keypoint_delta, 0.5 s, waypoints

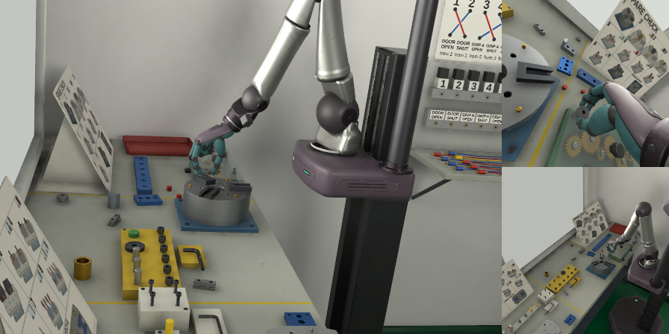R -58 559 1727, 0 100 0, -100 0 -8, 21, tips 15 29 124, 24 66 125, 6 64 125, -10 43 56, -22 42 51. Base. Camera 631, 3 30 95, 99 -11 0

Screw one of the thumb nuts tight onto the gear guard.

R500501499483500483522500519t502519494i498491497m500491496r500500500l500500500 B500500500
